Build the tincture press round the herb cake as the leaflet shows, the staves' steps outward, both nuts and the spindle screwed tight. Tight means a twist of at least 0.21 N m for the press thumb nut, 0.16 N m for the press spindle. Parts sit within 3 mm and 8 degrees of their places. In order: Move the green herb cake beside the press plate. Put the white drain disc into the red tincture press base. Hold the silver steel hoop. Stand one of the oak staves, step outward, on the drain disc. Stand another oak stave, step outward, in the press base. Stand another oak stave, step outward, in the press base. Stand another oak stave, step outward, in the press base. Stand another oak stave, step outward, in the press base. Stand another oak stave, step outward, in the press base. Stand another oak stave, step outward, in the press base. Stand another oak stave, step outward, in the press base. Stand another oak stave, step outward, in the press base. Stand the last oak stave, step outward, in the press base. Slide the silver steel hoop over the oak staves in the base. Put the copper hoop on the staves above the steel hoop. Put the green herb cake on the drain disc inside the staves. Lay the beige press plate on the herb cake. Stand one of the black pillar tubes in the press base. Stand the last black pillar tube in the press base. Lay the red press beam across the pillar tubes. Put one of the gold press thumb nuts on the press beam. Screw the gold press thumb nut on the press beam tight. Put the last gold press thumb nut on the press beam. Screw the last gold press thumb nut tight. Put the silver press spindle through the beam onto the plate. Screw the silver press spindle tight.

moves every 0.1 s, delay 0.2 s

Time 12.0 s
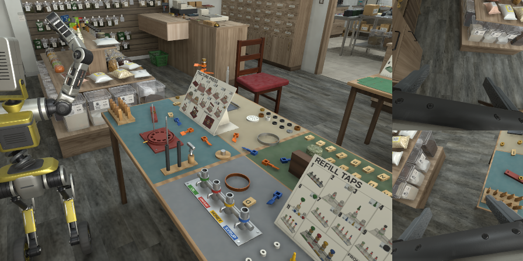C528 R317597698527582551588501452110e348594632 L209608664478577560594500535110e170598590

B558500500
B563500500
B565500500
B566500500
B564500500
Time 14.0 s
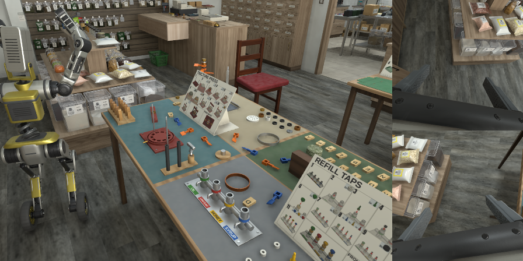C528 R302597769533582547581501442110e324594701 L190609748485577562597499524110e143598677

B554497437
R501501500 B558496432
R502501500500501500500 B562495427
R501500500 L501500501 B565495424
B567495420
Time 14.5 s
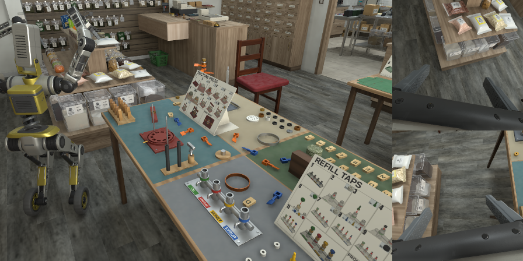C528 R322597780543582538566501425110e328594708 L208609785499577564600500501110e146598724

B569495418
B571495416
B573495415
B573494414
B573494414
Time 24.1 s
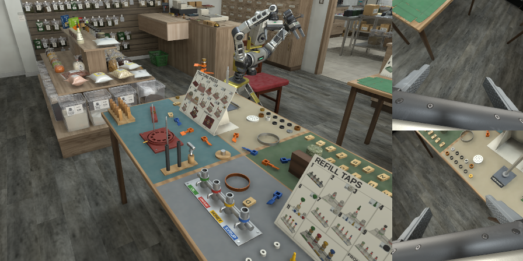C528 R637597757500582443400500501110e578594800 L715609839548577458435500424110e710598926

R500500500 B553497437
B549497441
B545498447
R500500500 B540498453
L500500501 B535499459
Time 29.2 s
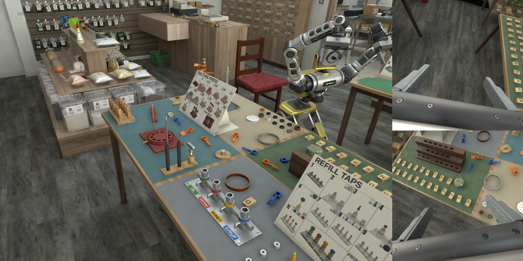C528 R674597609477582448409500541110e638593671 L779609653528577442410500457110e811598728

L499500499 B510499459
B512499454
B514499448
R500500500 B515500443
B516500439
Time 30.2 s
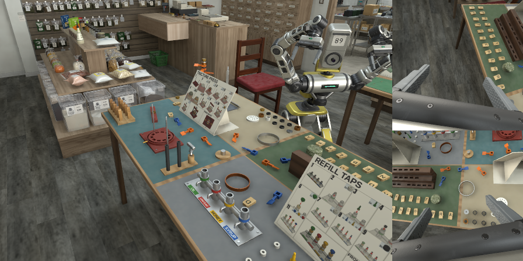C528 R636597618460582459430501571110e625594689 L750609621505577436400500492110e807598680

B520499418
L499500500 B521498416
B522498414
B522498413
B522498413
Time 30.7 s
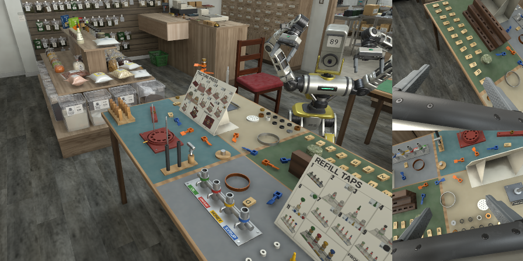C528 R609597635449582473454501589110e620594706 L719609605486577438402500521110e791598644

B522498413
B522499413
B522499414
B522498415
B521498417
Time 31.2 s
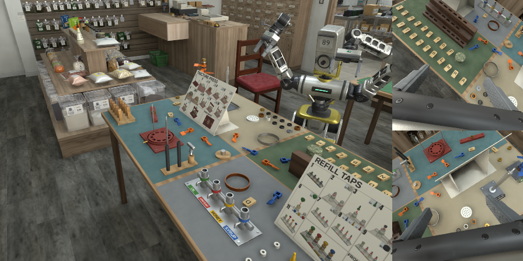C528 R588597662444582491484501599110e620594726 L682609598467577445414500551110e763598613

B521498419
B520499421
R500500500 B519499424
B518499428
B517499432
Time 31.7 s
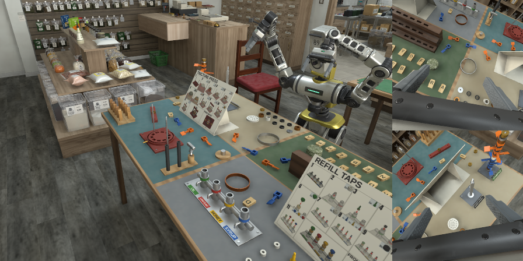C528 R576597692443582508515501599110e626594743 L646609603452577458434500575110e728598592

B516499436
B515499441
B514499446
R500500499 L501500500 B513500451
B511500456
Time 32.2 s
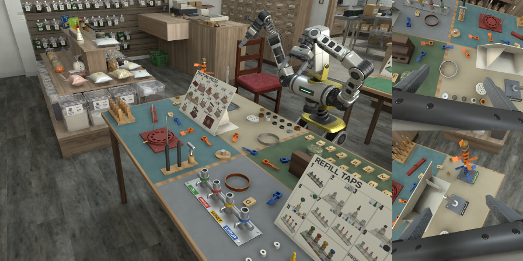C528 R573597718447582522539501592110e634594756 L620609615443577471454500589110e696598584

B510500462
B508499468
B507500474
L500500499 B505500480
R500500499 B503500486
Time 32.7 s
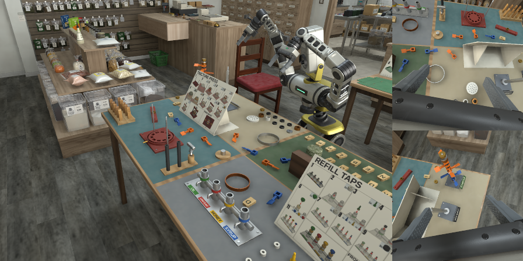C528 R575597735451582530552501585110e641594762 L605609625439577480468500595110e676598583

B501500493
hold
hold
hold
hold
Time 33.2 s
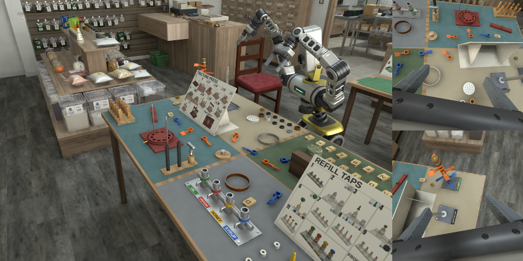C528 R576597739452582532556501583110e643593764 L601609628438577483473500596110e670599583

L506505491500500499500
L512511481501499498500
L519517470501499497500
L524521464501499497500
L525524462501499497500
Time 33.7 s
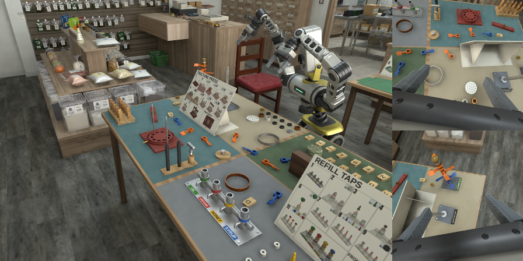C528 R576597739452582532556501583110e643593764 L604611624439578483472499596110e672600580

L524525463501498496500e524524471
L524523464501498495500
L524521464501499496500
L523521463501499496500
L522522463501498496500
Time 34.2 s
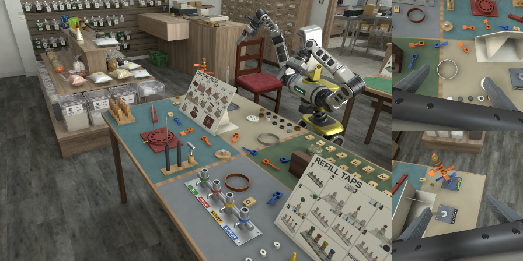C528 R576597739452582532556500583110e643593764 L617623605445581483470499595110e684613563

L522523463501498496500
L523525463501498496500
L524524463501498495500
L524523465501498496500
L524524468501499496500
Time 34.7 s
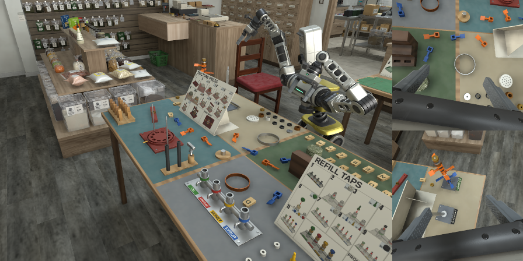C528 R576597739452582532556501583110e643593764 L629635586450585484467499595110e697631553

L525527472501499496495
L525533479501498495500
L525538486501498495494
L525542488502499495500
L525542486502499495495
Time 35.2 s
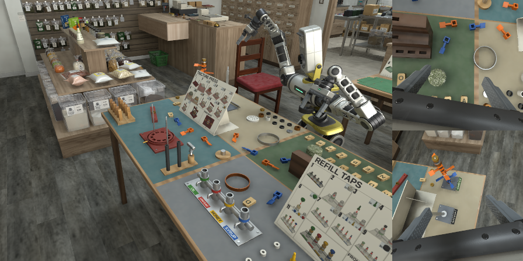C528 R576597739452582532556501583110e643593764 L642649570457589484465500594105e710650551

L525543486502499495500
L523541487502498495500
L518533490501499496500e528519517
L513522493500499497500
L507511497
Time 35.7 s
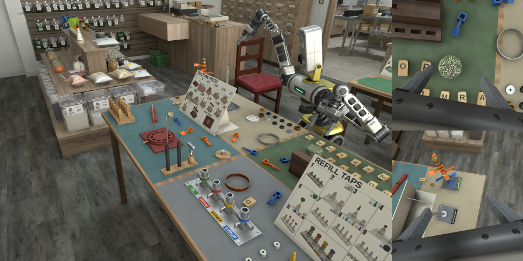C528 R576597739452582532556501583110e643593764 L655672563465593487463499593095e725670557

L502504499500500499503
hold
L500500500501500500495
hold
L500499500500500500500
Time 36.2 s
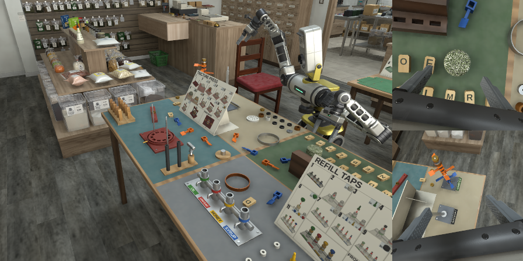C528 R576597739452582532556500583110e643593764 L658678561468594487462500593098e731673560

hold
hold
hold
L497508498e507496503
L494517497e513494506
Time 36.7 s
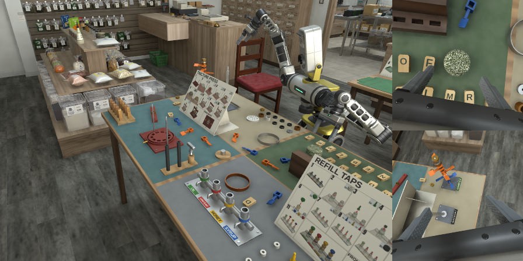C528 R576597739452582532556500583110e643593764 L658678561468594487462500593093e731673560

L492524497e515492508
L491528497
L491531496
L491530495
L493524496
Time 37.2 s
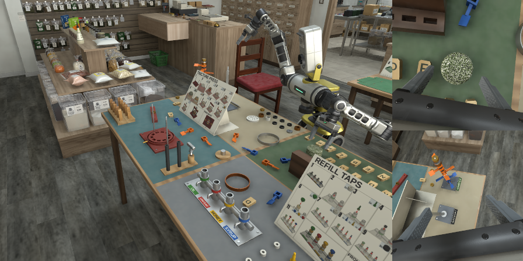C528 R576597739452582532556500583110e643593764 L655689560469594487462500593093e736670563

L495517497
L498508498
L499503499500499500500
L500500500
hold
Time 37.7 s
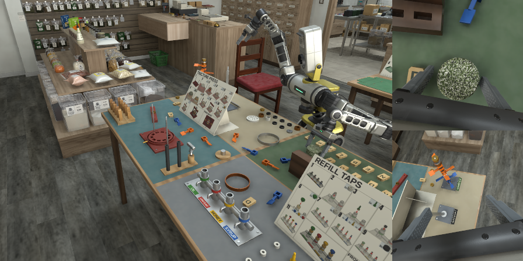C528 R576597739452582532556501583110e643593764 L652698558468594487462500593093e738669565

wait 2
L500500500500500500494
hold
L500500500500500500494
hold
L500500500500500500494
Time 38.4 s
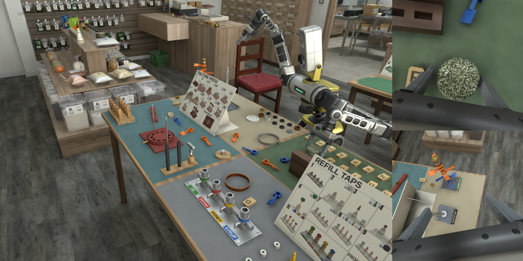C528 R576597739452582532556501583110e643593764 L652698558469594487462500592087e738669564

hold
L500500500500500500494
hold
L500500500500500500494
hold
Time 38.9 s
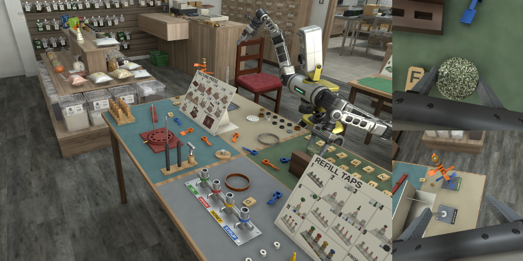C528 R576597739452582532556500583110e643593764 L652698558469594487462500592075e738669564

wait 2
L500489501
L499477502
L497466501
L494462501e479493485
L486467504
L476476508500501500500
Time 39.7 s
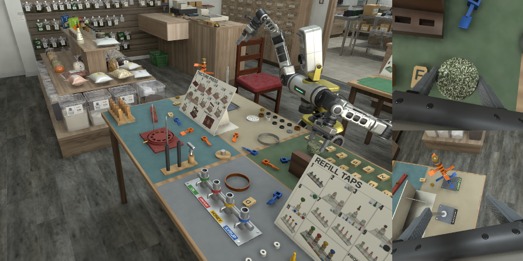C528 R576597739452582532556500583110e643593764 L652690558468594487461500592075e735668562

L467487511
L460494514500501500500
L457497515
L456498516500502501500
L458498517
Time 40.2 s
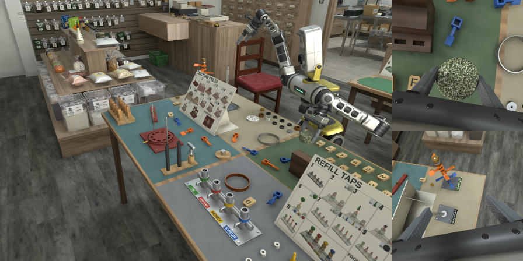C528 R576597739452582532556500583110e643593764 L638679563469594487463500593075e718659553

L461497516
L468497513
L478497509500501500500
L489498504
hold
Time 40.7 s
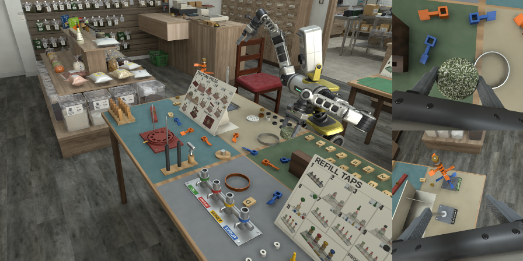C528 R576597739452582532556500583110e643593764 L617678571468594488464500593075e696650549

L500500500
hold
L498500500
L490500501
L478501502e483492501
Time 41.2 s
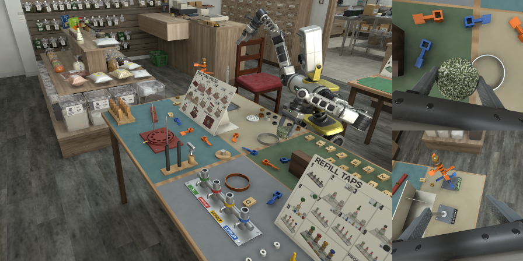C528 R576597739452582532556500583110e643593764 L614678572468594488465500594075e693649549

L465502502
L456502502499501501500
L453503503
L453502503500501501500
L453501504e461491514
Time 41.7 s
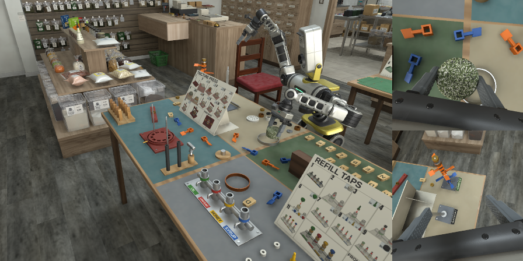C528 R576597739452582532556500583110e643593764 L598679573468594488466500594075e681645550

L452502505500501500500
L453502505
L455504504
L455504504500501501500
L454505505
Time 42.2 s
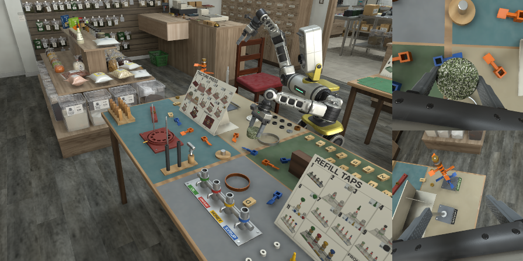C528 R576597739452582532556501583110e643593764 L573680575469594489467500594075e660642558

L453505506
L455507506
L462516505499501501500
L471526504
L481526502
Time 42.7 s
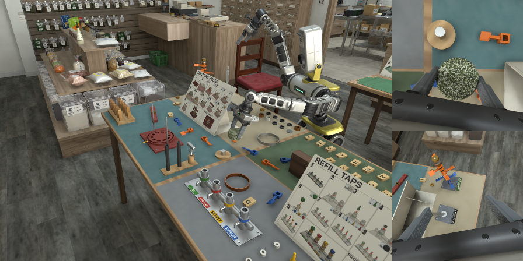C528 R576597739452582532556500583110e643593764 L549684577468594489468500595075e639643574

L488520501
L495511500
hold
L500500499
hold
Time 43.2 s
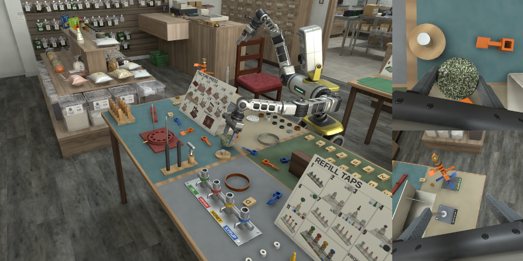C528 R576597739452582532556500583110e643593764 L542694578468594489469501595075e631648583

hold
L501504501
L501508501
L501511500
L500510500
